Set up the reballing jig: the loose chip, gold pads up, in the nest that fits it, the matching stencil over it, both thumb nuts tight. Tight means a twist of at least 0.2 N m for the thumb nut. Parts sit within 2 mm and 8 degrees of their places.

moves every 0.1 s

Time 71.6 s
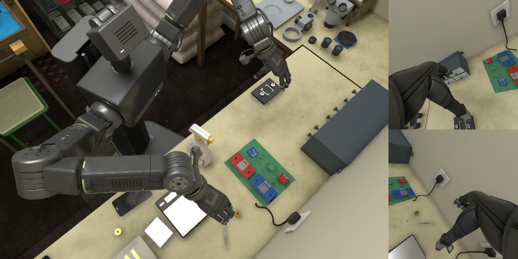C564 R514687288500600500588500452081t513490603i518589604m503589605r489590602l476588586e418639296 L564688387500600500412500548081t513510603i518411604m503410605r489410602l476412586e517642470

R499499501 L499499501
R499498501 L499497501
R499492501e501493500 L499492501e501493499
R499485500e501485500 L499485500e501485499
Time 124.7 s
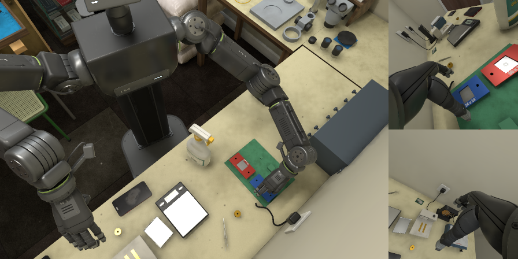C564 R446654273500600500544500410081t513490603i518589604m503589605r489590602l476588586e371606336 L569753317499600500577500564081t513510603i520411604m505411605r492467555l482467550e561699397

L499504500i500507501m500511500
L499507500t500492501i500507501
L499509501i500505500m500504500
L499510501t500495501i500502501
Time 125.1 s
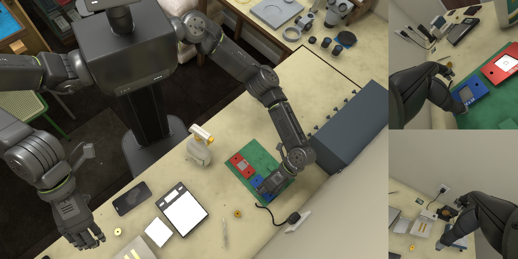C564 R446654273500600500544500410081t513490603i518589604m503589605r489590602l476588586e371606336 L569755317499600500577500564068t513501605i520420606m505421605r492467555l482467550e561700396

L499510501t500487501i500505501m500504500r500499498l500500499
L499509500t500498500i500501500m500501500r500499500l500501500
L499508500t500492500i499505500m500505500r500500499l500500499
L499506500t500507499i500499499m500499500r500500501l500500501
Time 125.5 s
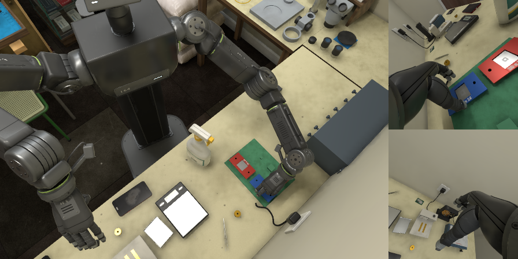C564 R446654273500600500544500410081t513490603i518589604m503589605r489590602l476588586e371606336 L569759316499600500577500564059t513494605i520423606m505423606r492466555l482467550e559701395

Li500498499
Lr500500501
hold
hold
L499502502
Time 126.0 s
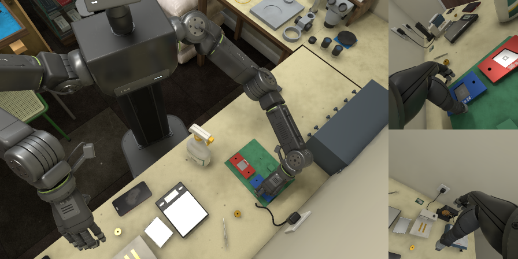C564 R446654273500600500544500410081t513490603i518589604m503589605r489590602l476588586e371606336 L569760316499600500577500564065t513499605i520421605m505422606r492466555l482467550e559701395

L499504502
L500507502
L500508501
L500509501
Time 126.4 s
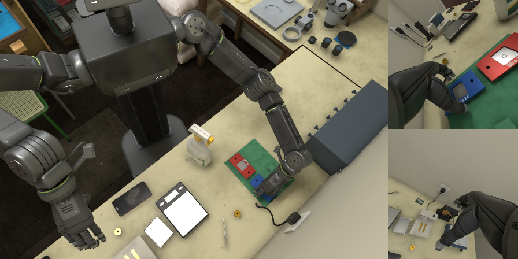C564 R446654273500600500544500410081t513490603i518589604m503589605r489590602l476588586e371606336 L569762317499600500577500564066t513500605i520421605m505422606r492466555l482467550e558702394

L499508502
hold
hold
hold
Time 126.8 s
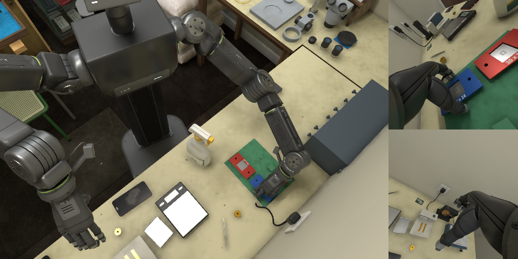C564 R446654273500600500544500410081t513490603i518589604m503589605r489590602l476588586e371606336 L569764317500600500577500564066t513500605i520421605m505422606r492466555l482467550e558703394

hold
Lt500495500i500506500m500505500
hold
Li500506500
Lt500495500i500506500m500505500
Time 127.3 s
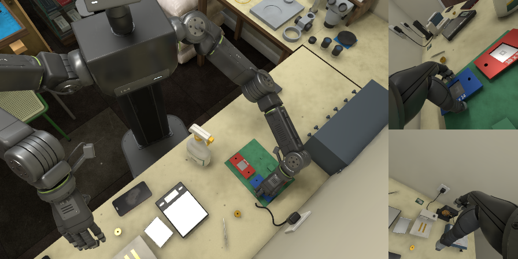C564 R446654273500600500544500410081t513490603i518589604m503589605r489590602l476588586e371606336 L569764317500600500577500564056t513495605i520427605m505426606r492466555l482467550e558703394

Li500506500m500505500
Lt500496500i500505500m500505500
Lt499500500i500501500m500501500
Lt500491500i500504500m500503499r500500499l500500499
Lt501483499i499507500m500507499r500500497l501500498
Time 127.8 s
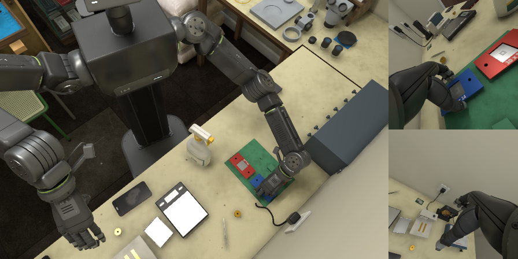C564 R446654273500600500544500410081t513490603i518589604m503589605r489590602l476588586e371606336 L569764317500600500577500564051t513493605i520430605m505430605r492466555l482467550e558703394

Lt502476497i499511499m500510498
Ll501500498
Li499512499m500511498r500500498l501500498
Lr500500498
Lr500500498l500500498
Lr500500498l500500498
hold
Lr500500498l500500498
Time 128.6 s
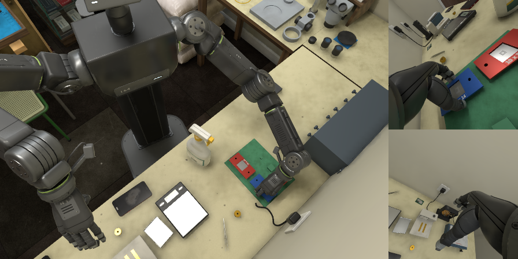C564 R446654273500600500544500410081t513490603i518589604m503589605r489590602l476588586e371606336 L569764317499600500577500564049t513492605i520431605m506430605r492466550l483467546e558703394

L499498501
L499496501
L499493501r500499499l500499499
L499491501
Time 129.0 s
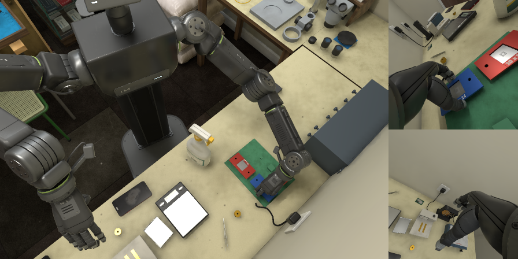C564 R446654273500600500544500410081t513490603i518589604m503589605r489590602l476588586e371606336 L569763317500600500577500564049t513492605i520431605m506430605r492466548l482466544e558703394

L500488501
L500487501
L499485500r499499499l500499499
L499488500
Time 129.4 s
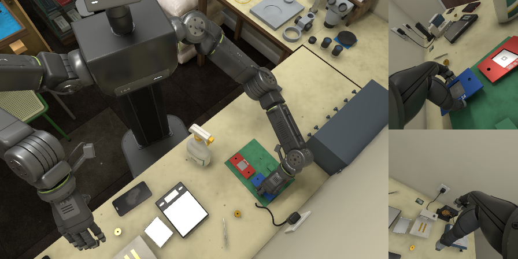C564 R446654273500600500544500410081t513490603i518589604m503589605r489590602l476588586e371606336 L569759317500600500577500564049t513492605i520431605m506430605r492465548l482465543e559702396

L499492500
hold
L499498501
hold
hold
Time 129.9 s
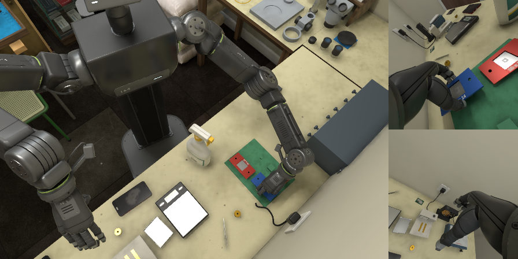C564 R446654273500600500544500410081t513490603i518589604m503589605r489590602l476588586e371606336 L569758317500600500577500564049t513492605i520431605m506430605r491465547l482465543e560701396

L499496505500498500500
L499494509500496500500e507497514
L500491513500494499500
L501489515500494500500
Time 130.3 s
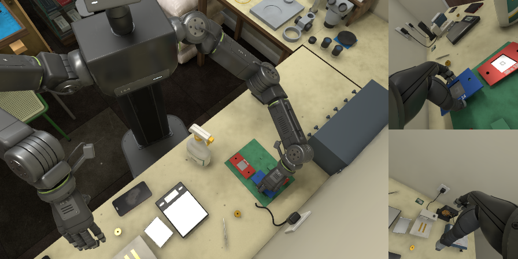C564 R446654273500600500544500410081t513490603i518589604m503589605r489590602l476588586e371606336 L569756319500600500574500568049t513492605i520431605m506431605r491465547l482465543e562700400

L502488516500493500500
L503488517500492500500
L503489520500491500500
L504490523500490500500
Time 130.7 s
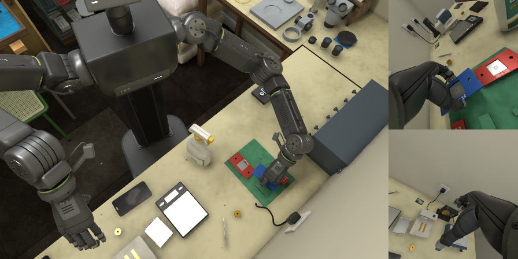C564 R446654273500600500544500410081t513490603i518589604m503589605r489590602l476588586e371606336 L570752324500600500568499574049t513492605i520431605m506431605r491465547l482465543e565699409

L504492526500488501500
L504495529500486501500
L504496532500484501500
L504496535500483500500
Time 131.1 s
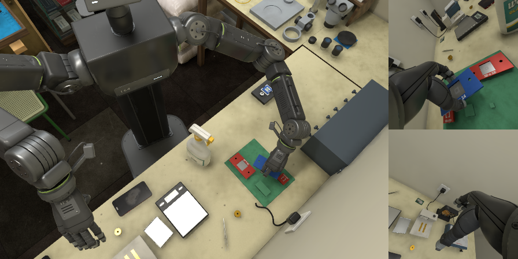C564 R446654274500600500544500410081t513490603i518589604m503589605r489590602l476588586e371606336 L572750334500600500555500584049t513492605i520431605m506431605r491465547l482465543e568696423

L504496538500483500500
L504496540500483500500
L504497542500482500500
L505498543500482500500
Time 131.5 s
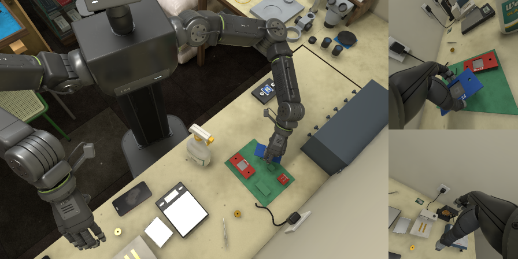C564 R446654274500600500544500410081t513490603i518589604m503589605r489590602l476588586e372606336 L574749349501600500533500594049t513492605i520431605m506431605r491465547l482465543e570687439

L505498545500481501500
L504498547500481501500
L504496549500481500500
L504495549500481500500
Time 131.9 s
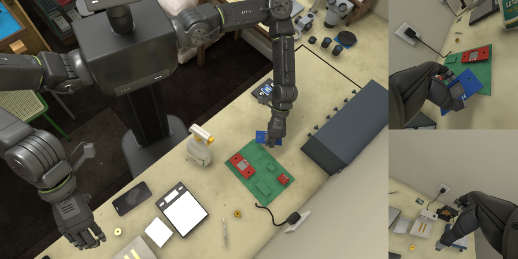C564 R446654274500600500544500410081t513490603i518589604m503589605r489590602l476588586e372606336 L576749366501600500510500599049t513492605i520431605m506431605r491465547l482465543e571668450

L505496549500481500500
L507498548500481500500
L506499548501482501500
L505500549500483501500
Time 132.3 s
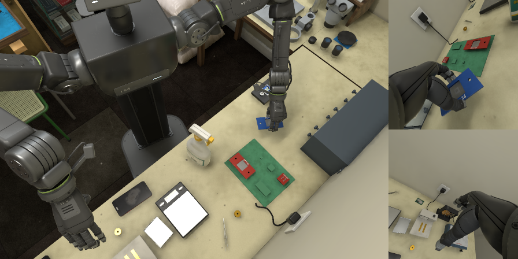C564 R446654273500600500544500410081t513490603i518589604m503589605r489590602l476588586e372606336 L578748380501600500490500600049t513492605i520431605m506431605r491465547l482465543e568651454

L504500550500483501500
L504501550500483500500
L504503549501484500500
L504504545501484501500
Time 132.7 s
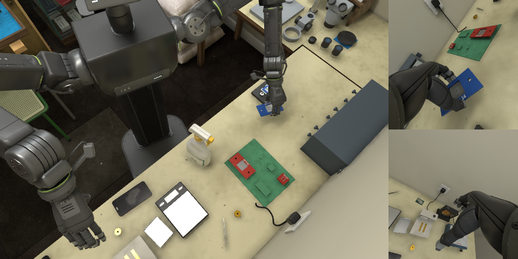C564 R446654274500600500544500410081t513490603i518589604m503589605r489590602l476588586e372606336 L581748400500600500468500595049t513492605i520431605m506431605r491465547l482465543e560650468

L504504542500484501500
L504504540500485500500
L504504538500485500500
L504504537501486500500
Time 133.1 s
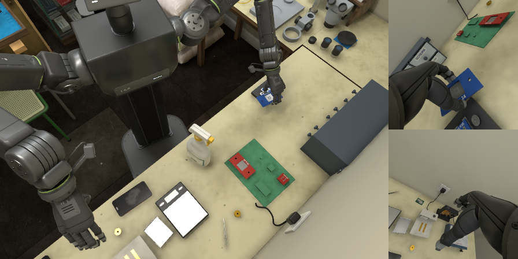C564 R446654274500600500544500410081t513490603i518589604m503589605r489590602l476588586e372606336 L583750413500600500451500587049t513492605i520431605m506431605r491465547l482465543e551651478

L504504534501487500500
L503504530501488500500
L502504525500490500500
L502505522500492500500
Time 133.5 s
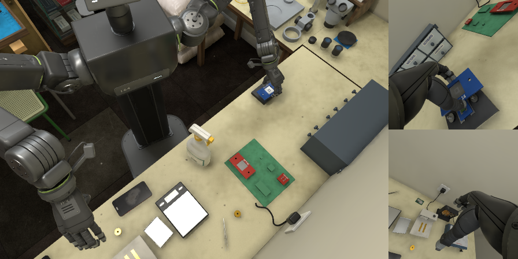C564 R446654274500600500544500410081t513490603i518589604m503589605r489590602l476588586e372606336 L584752423500600500440500580049t513492605i520431605m506431605r491465547l482465543e544653484

L502506518500494500500
L503507516500495500500
L502507514500496500500
L501506512500497499500
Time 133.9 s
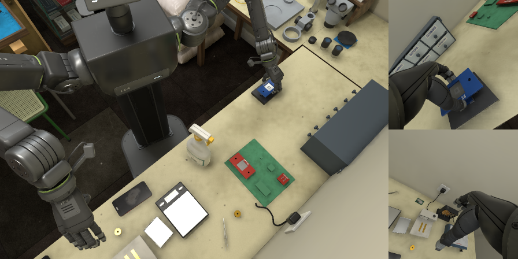C564 R446654274500600500544500410081t513490603i518589604m503589605r489590602l476588586e372606336 L585755429499600500435500576049t513492605i520431605m506431605r491465547l482465543e542655486

hold
L499501504
hold
hold
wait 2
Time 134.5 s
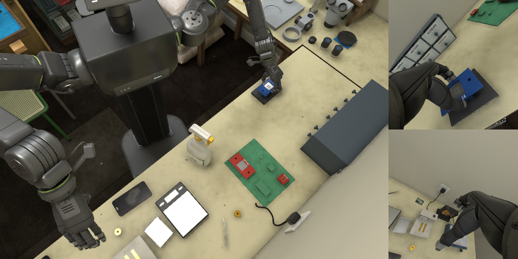C564 R446654274500600500544500410081t513490603i518589604m503589605r489590602l476588586e372606336 L585755430500600500434500575049t513492605i520431605m506431605r491465547l482465543e540656487

hold
L500499500
hold
hold
L499499500
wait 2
L499500501500499500500
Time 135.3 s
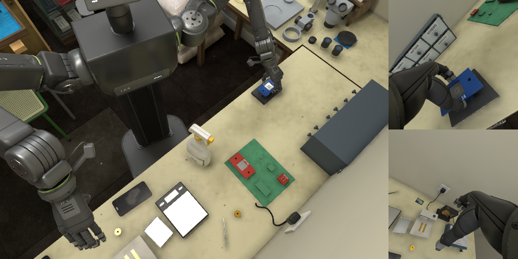C564 R446654274500600500544500410081t513490603i518589604m503589605r489590602l476588586e372606336 L586755430500600500434500575049t513492605i520431605m506431605r491465547l482465543e540656487

L498501501
L498502501
L499502501
L499503501
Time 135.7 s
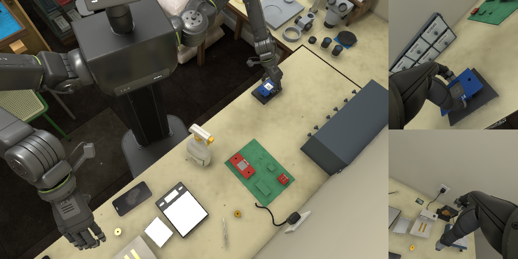C564 R446654274500600500544500410081t513490603i518589604m503589605r489590602l476588586e372606336 L585756430500600500433500575049t513492605i520431605m506431605r491465547l482465543e540657488

hold
L499501501t500478496i500511498m499510498r500499500
L500500501
hold
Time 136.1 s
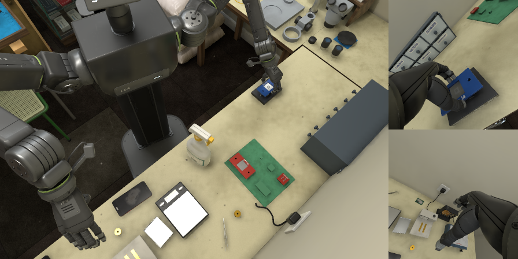C564 R446654274500600500544500410081t513490603i518589604m503589605r489590602l476588586e372606336 L585757430500600500434500575049t512492604i520431605m505431605r491464547l482465543e540658488

hold
hold
L499500500500499500500
Lt502478497i500511499
L498501500500499500500
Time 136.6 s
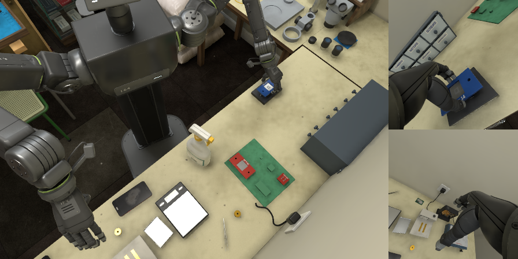C564 R446654274500600500544500410081t513490603i518589604m503589605r489590602l476588586e372606336 L586757430500600500433500574049t512492604i521431605m505431605r491464547l482465543e540658488

L498501500
L498502500
L499502500
L499502501
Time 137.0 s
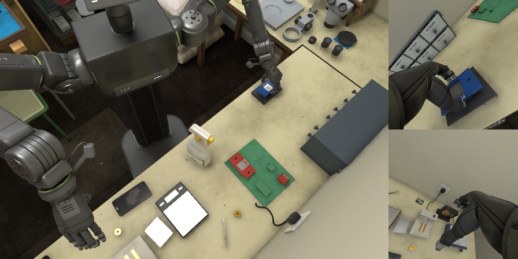C564 R446654274500600500544500410081t513490603i518589604m503589605r489590602l476588586e372606336 L585758430500600500433500574049t512492604i521431605m505431605r491464547l482465543e540659488

hold
L498501501t503478497i498511499
hold
hold
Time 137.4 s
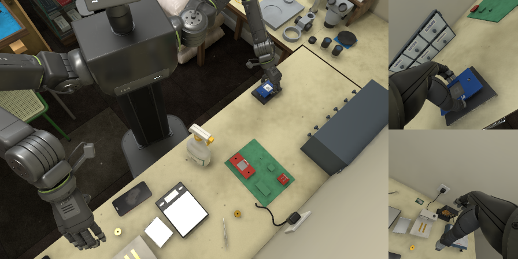C564 R446654274500600500544500410081t513490603i518589604m503589605r489590602l476588586e372606336 L585759430500600500433500574049t513492604i520431605m505430605r491464547l482465543e540660488

hold
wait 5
L499500501
L499502501
L499503501
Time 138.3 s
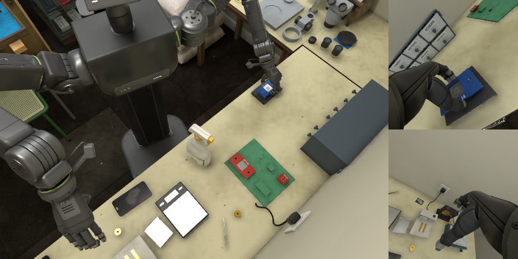C564 R446654274500600500544500410081t513490603i518589604m503589605r489590602l476588586e372606336 L585759430500600500433500574049t513492604i520431605m505430605r491464547l482465543e540660488

L499503501
L499503501
L499503501
L499503500
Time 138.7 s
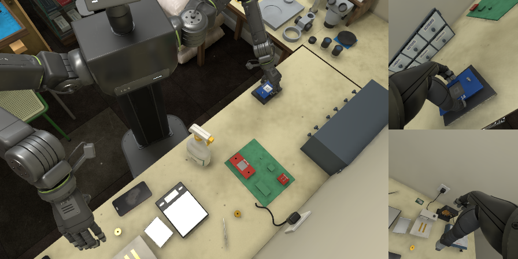C564 R446654274500600500544500410081t513490603i518589604m503589605r489590602l476588586e372606336 L585761430500600500433500574049t513492604i520431605m505430605r491464547l482465543e540662488

L499502500
L499501500
L499501501
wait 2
Lt502483498i500509499m499508499
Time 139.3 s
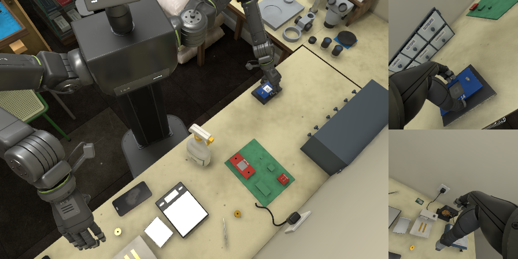C564 R446654274500600500544500410081t513490603i518589604m503589605r489590602l476588586e372606336 L585761430500600500433500574050t513492604i520430605m505430606r491464547l482465543e540663488

Lt501494500i500503500m500503500
Lt500501500i500499500m500499500
Lt500501500i500499500m500499500
Lt500502500i500498500m500498500
Lt500502500i500498500m500498500
Lt500506500i500494500m500494500r500501501l500500501
Lt500508500i500492500m500492500r500500503
